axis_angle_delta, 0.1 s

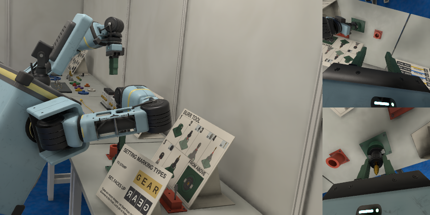R 420 -134 125, 0 0 -100, -48 -88 0, 35. L 499 88 392, -5 -16 -99, 31 94 -17, 55. Camera -438 -1363 634, 63 74 -22, 77 -63 9

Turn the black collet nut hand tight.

right position: 0.0 0.0 0.0; rotation: 0.00 0.00 -1.00 1.3; gripper: 2.5
